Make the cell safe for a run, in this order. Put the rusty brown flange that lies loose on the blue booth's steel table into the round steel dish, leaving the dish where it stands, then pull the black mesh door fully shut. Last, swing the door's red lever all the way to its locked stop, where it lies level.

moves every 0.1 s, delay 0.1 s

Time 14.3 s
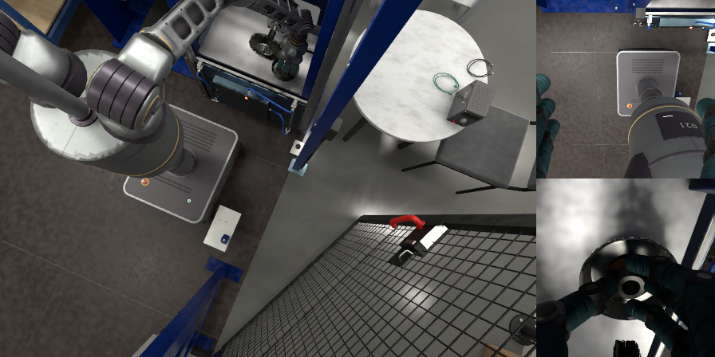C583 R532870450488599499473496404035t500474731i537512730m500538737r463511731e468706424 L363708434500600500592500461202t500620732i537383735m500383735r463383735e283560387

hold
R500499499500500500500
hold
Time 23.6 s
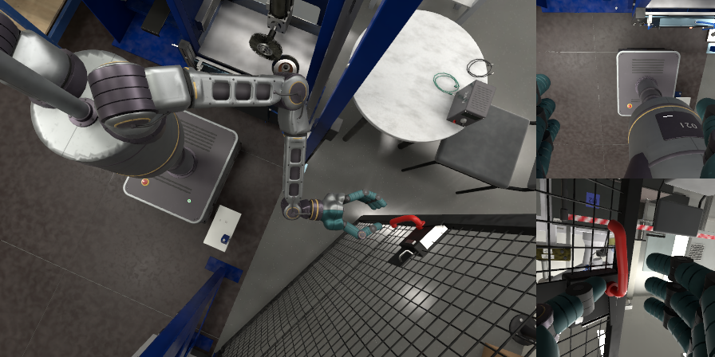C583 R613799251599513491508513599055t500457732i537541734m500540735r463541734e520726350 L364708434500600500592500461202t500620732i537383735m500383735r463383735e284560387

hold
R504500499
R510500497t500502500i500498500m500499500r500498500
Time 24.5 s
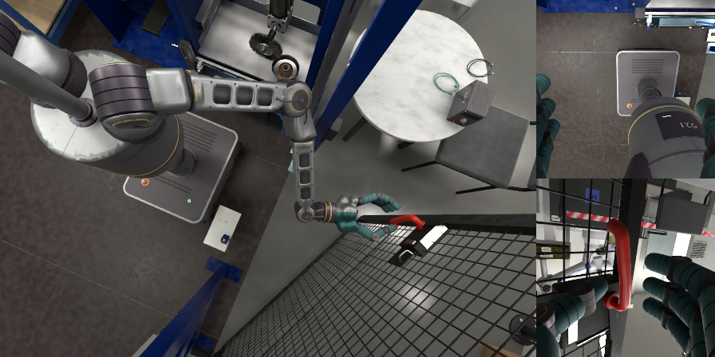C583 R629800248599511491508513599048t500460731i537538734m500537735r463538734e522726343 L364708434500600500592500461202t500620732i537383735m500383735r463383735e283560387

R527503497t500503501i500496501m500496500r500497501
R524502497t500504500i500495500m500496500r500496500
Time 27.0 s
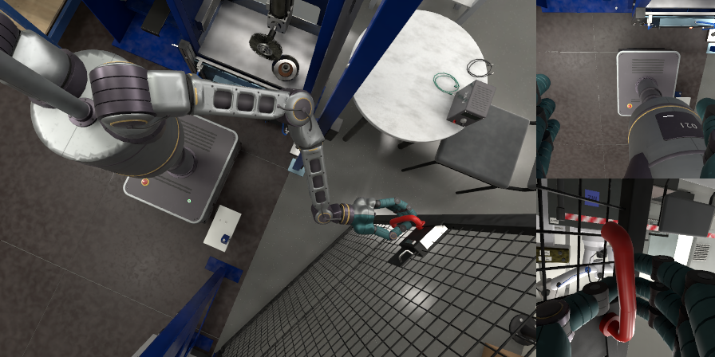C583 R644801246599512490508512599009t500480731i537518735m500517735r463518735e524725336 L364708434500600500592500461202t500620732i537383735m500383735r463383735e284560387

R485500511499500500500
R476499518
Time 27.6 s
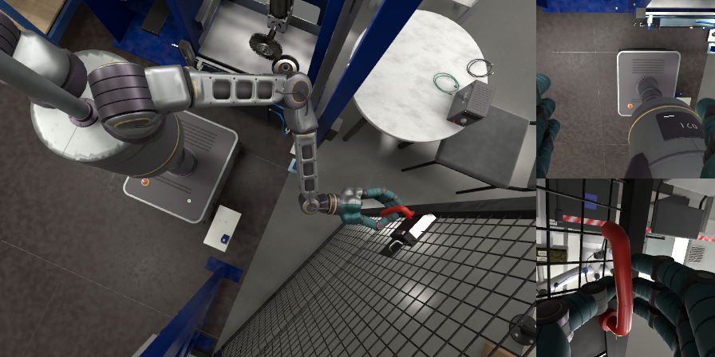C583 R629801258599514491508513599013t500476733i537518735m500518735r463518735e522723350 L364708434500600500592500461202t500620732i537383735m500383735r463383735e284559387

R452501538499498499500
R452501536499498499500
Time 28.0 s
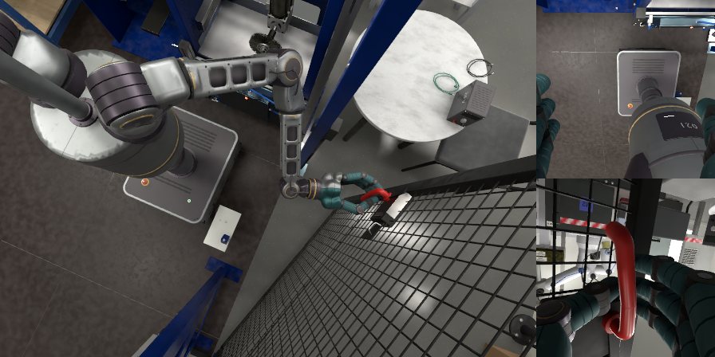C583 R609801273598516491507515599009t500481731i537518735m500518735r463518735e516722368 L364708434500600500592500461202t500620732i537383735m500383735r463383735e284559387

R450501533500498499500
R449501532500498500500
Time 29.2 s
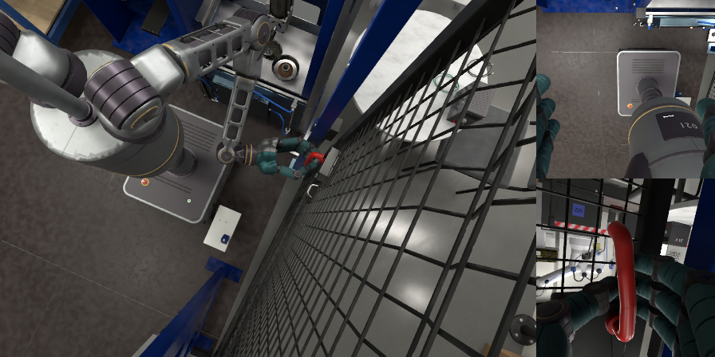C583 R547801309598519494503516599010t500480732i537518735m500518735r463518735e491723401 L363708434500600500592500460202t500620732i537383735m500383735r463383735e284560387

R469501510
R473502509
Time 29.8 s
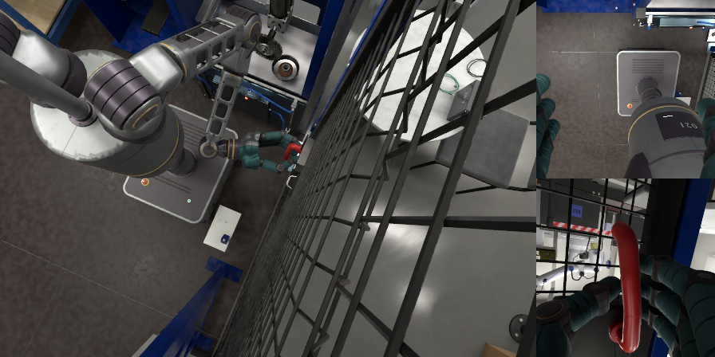C583 R531801315598520496501516599010t500480732i537518735m500518735r463518735e483726405 L363708434500600500592500461202t500620732i537383735m500383735r463383735e284560387

R490501503
R494501501
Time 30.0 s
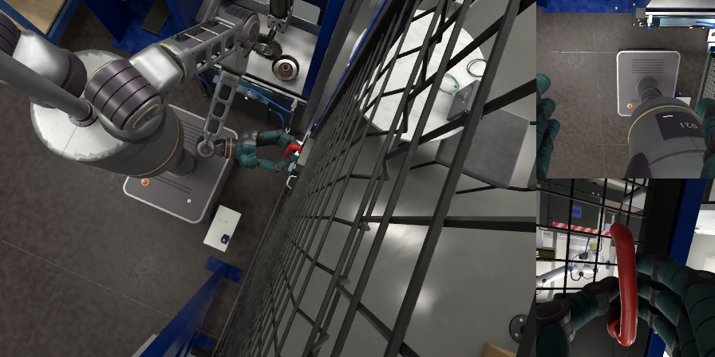C583 R529801316598520496501516599010t500480732i537518735m500518735r463518735e482726406 L363708434500600500592500461202t500620732i537383735m500383735r463383735e284560387

R497501500
hold
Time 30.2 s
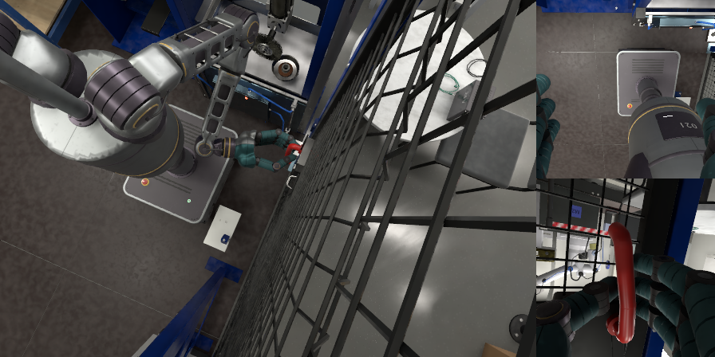C583 R528801316598520496501516599010t500480732i537518735m500518735r463518735e481727406 L363708434500600500592500461202t500620732i537383735m500383735r463383735e284560387

hold
hold
hold
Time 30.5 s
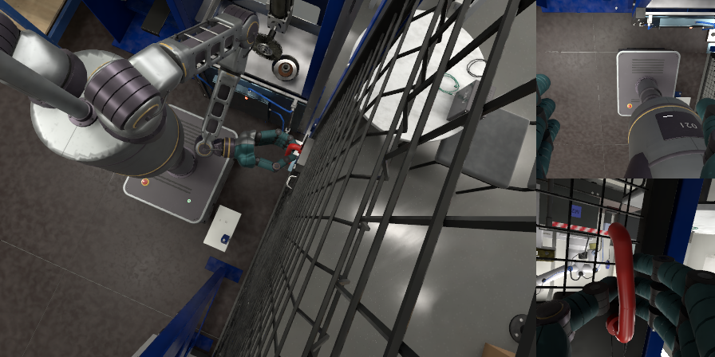C583 R528801316598520496501516599010t500479732i537518735m500518735r463518735e481727406 L363708434500600500592500461202t500620732i537383735m500383735r463383735e284560387

hold
R499501498e503501497
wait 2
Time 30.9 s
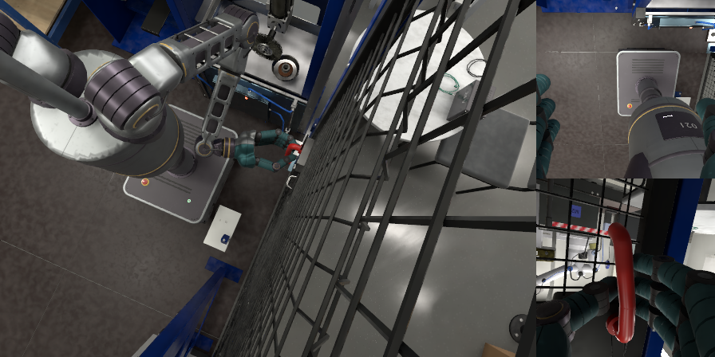C583 R528801316598520496501516599010t500479732i537518735m500518735r463518735e482727405 L363708434500600500592500461202t500620732i537383735m500383735r463383735e283560387

hold
R500500498498500501500
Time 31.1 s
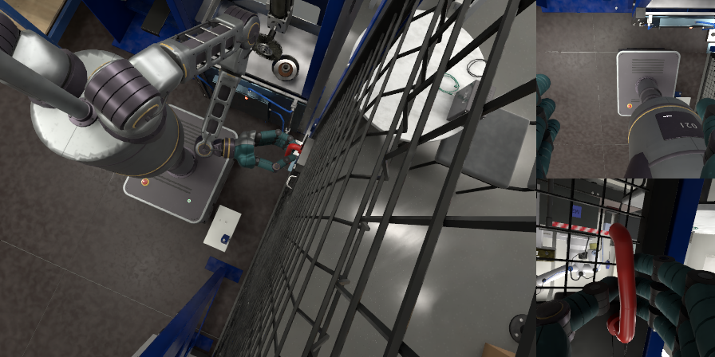C583 R528801316598520496501516599010t500479732i537519735m500518735r463518735e482727405 L363708434500600500592500461202t500620732i537383735m500383735r463383735e283560387

R499499496495500502500i500499499
R499496493490501505500
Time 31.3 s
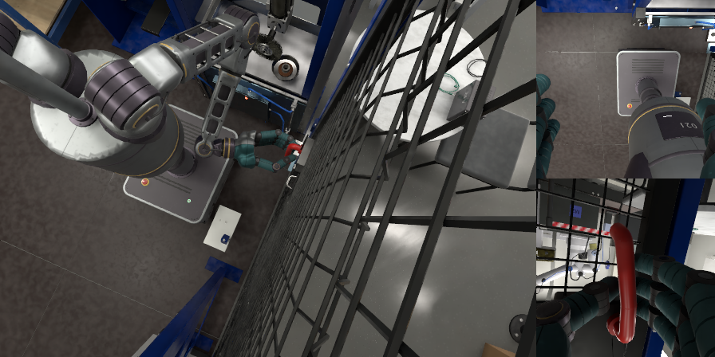C583 R528801316598520496500518598010t500479732i537520735m500518735r463518735e482727405 L363708434500600500592500461202t500620732i537383735m500383735r463383735e283560387

R498494490485503507500i500497499
R497491488479504508500i500495498
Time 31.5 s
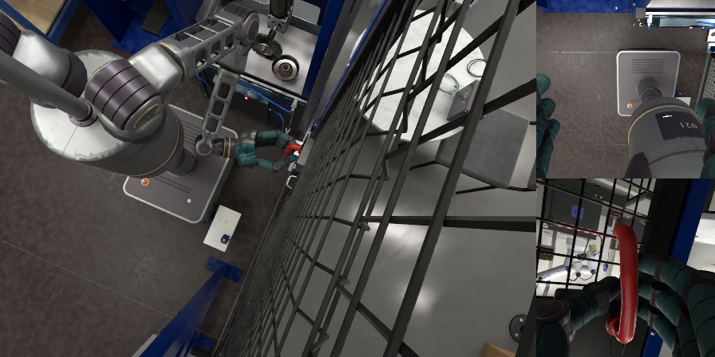C583 R528800314597524494500526597011t500479732i537523736m500519735r463518735e481725407 L363708434500600500592500461202t500620732i537383735m500383735r463383735e283560387

R497488487476505508500i500492497e501467518
R496488487475505508500e502464518
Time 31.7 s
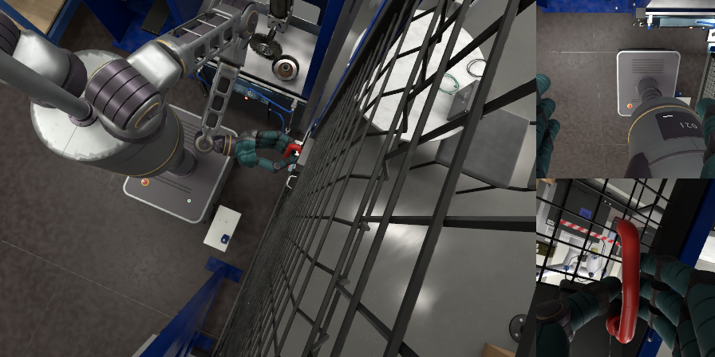C583 R527799312595528487500540591011t500479732i537523736m500519735r463518735e481721410 L363708434500600500592500461202t500620732i537383735m500383735r463383735e284560387

R495488488476505508500i500492497
R494489488476505508500i500492498
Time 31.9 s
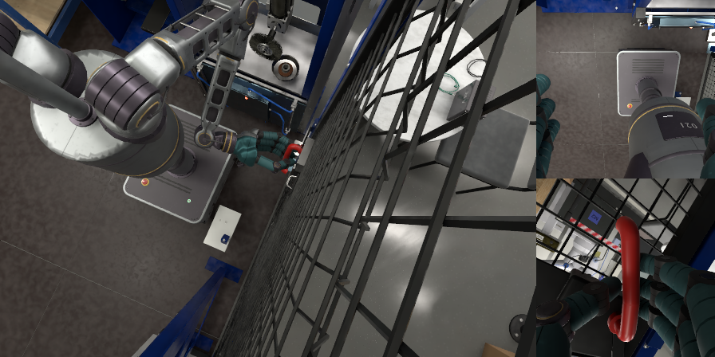C583 R526796309593530480500556583010t500479732i537521735m500518735r463518735e481714413 L363708434500600500592500460202t500620732i537383735m500383735r463383735e284560387

R495488489475505508500i500492498
R495486490475505507500i500492498e498466515
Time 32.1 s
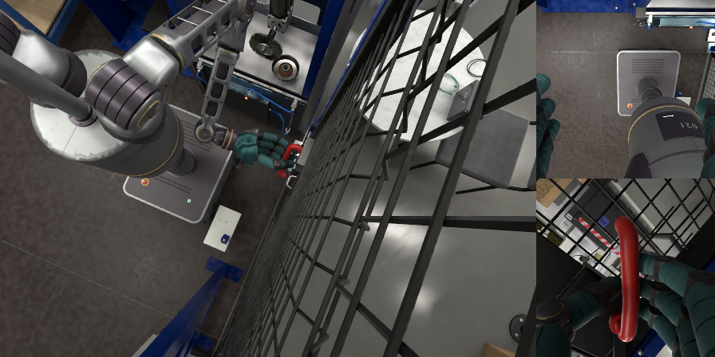C583 R525794306591532472498569572009t500480731i537519735m500518735r463518735e480708417 L363708434500600500592500461202t500620732i537383735m500383735r463383735e284559387

R496485492475505507500
R496485493475504507500
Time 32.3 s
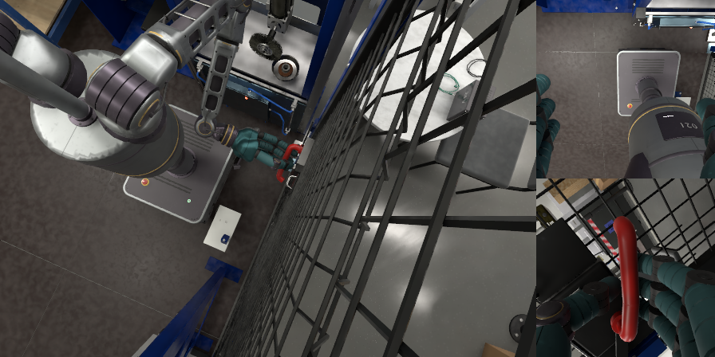C583 R524791304588531464496581559010t500480732i537518735m500518735r463518735e479702420 L363708434500600500592500461202t500620732i537383735m500383735r463383735e284560387

R497485494475504506500
R497484495475503506500e493480509
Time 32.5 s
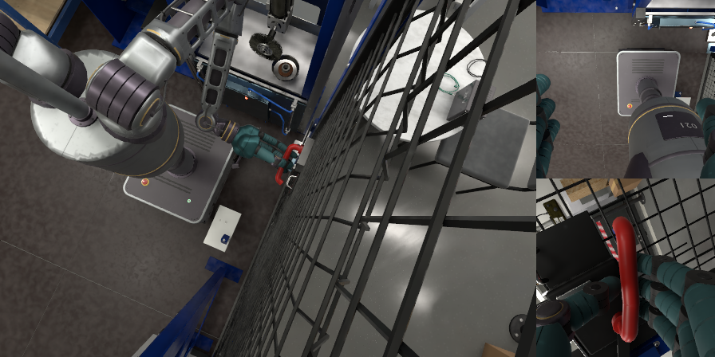C583 R524788303586528457492590544010t500480732i537517735m500518735r463518735e477697423 L363708434500600500592500461202t500620732i537383735m500383735r463383735e284560387

R498484497475503506500e493483507
R499485498477502505500e492488507
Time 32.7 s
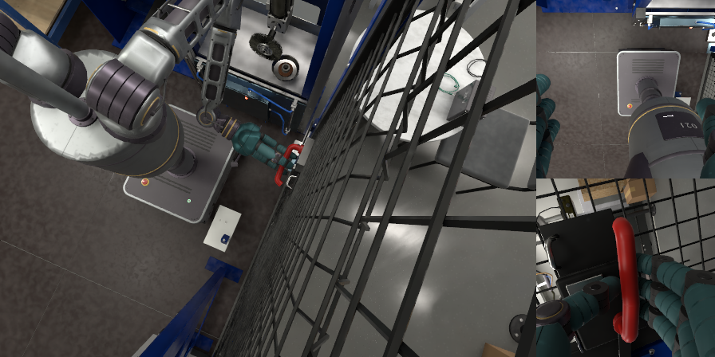C583 R523784302584524451489596527009t500480731i537517735m500518735r463518735e475693425 L363708434500600500592500460202t500620732i537383735m500383735r463383735e284560387

R499487498480502504500t500497501i500495497e493493505
R499490498486501502500t500494503
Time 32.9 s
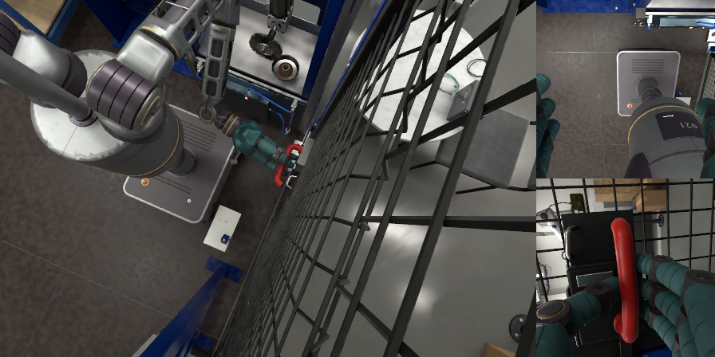C583 R523781302582519446485598512005t500485730i537516735m500518735r463518735e474690426 L363708434500600500592500461202t500620732i537383735m500383735r463383735e284560387

R499494499491501501500t500493503
R499495498t500493503
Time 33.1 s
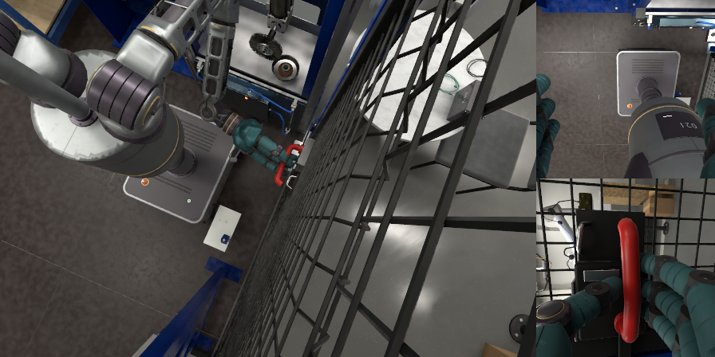C583 R523780302582516444483599504007t500483730i537523736m500519735r463518735e473690427 L364708434500600500592500461202t500620732i537383735m500383735r463383735e283560387

Rt500493503i500487495
Rt500493503i500485495m500497499
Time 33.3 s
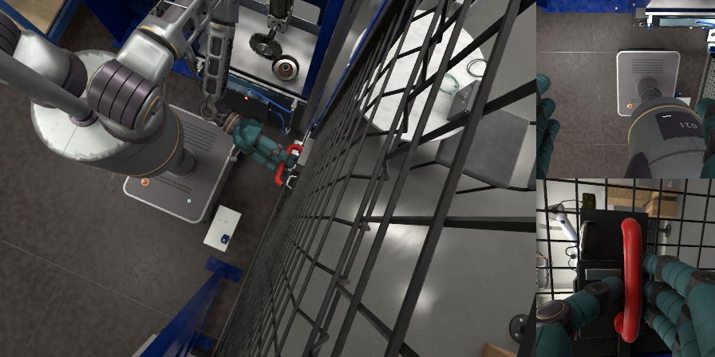C583 R523780302581514444484599502009t500482731i537525736m500520735r463518735e472690427 L364708434500600500592500461202t500620732i537383735m500383735r463383735e283560387

Rt500492503i500483494
Ri500482493m500496498
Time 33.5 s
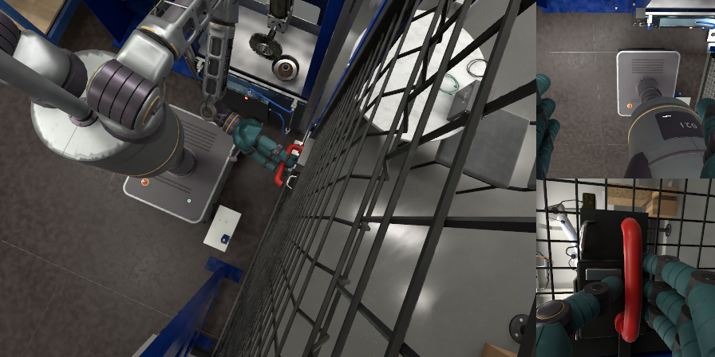C583 R523780302582514444484599502010t500482731i537525737m500520736r463518735e472690427 L364708434500600500592500461202t500620732i537383735m500383735r463383735e283560387

R499498497t500485503i500487493m500502498r500506500
R498500495t500477502i500493493m500509498r500511500
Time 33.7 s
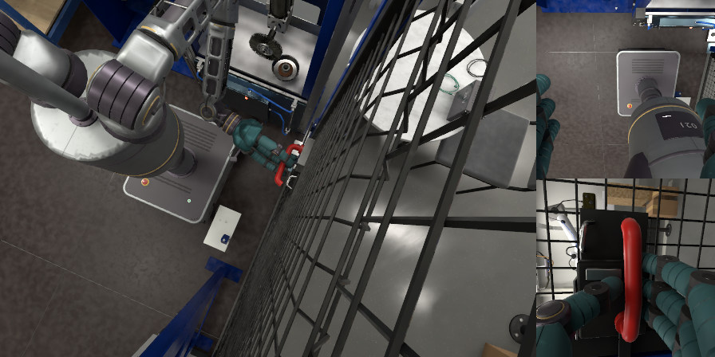C583 R523780302582514444484599502010t500482731i537525736m500520735r463518735e472690427 L364708434500600500592500461202t500620732i537383735m500383735r463383735e283560387

R497501494t500469502i500500494m500513498r500516500
R496503494t500463501i500503494m500520499r500517500
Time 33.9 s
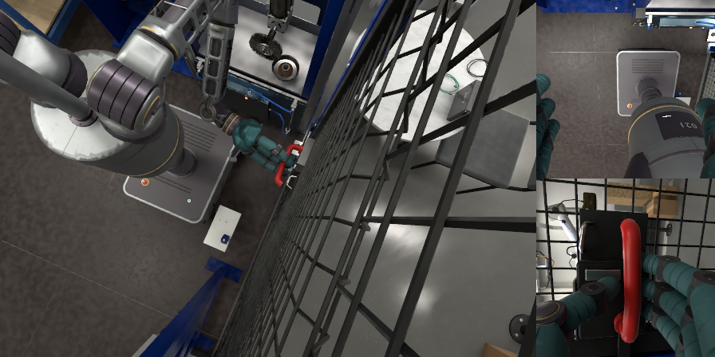C583 R522780301582514444484599501023t500473731i537526734m500525733r463526734e472691427 L364708434500600500592500461202t500620732i537383735m500383735r463383735e283560387

R498503496t500464500i500509496m500517501r500515500
R500502497t500472500i500513499r500510500
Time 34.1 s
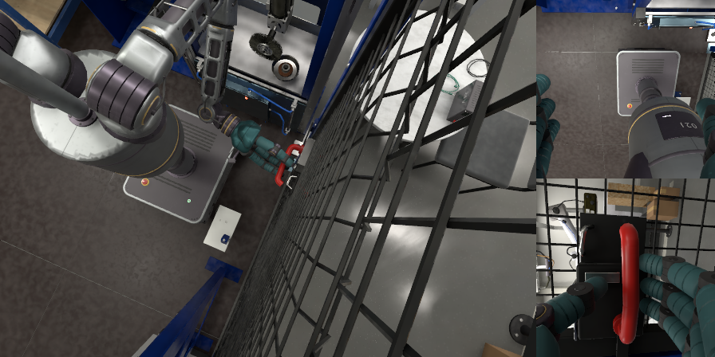C583 R521780301582513444484599501055t500454731i537529730m500537733r463537734e471693427 L363708434500600500592500461202t500620732i537383735m500383735r463383735e283560387

R500501499i500514503m500504501
R496500502t500491501i500509504
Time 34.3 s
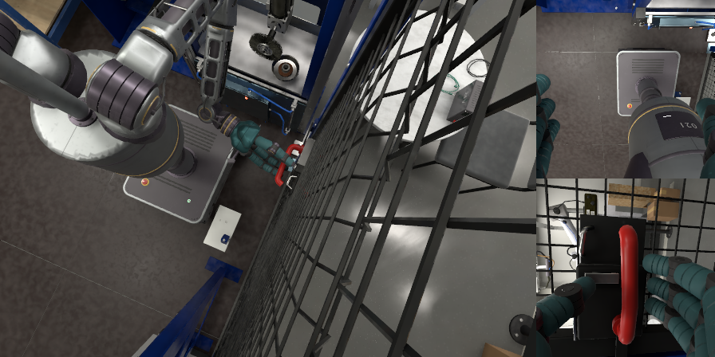C583 R521780300582513444484599500078t500438731i537538730m500544734r463543735e471693427 L363708434500600500592500461202t500620732i537383735m500383735r463383735e283560387

R486499508502500500500t500513501
R476497515503500499500t500519501i500501502
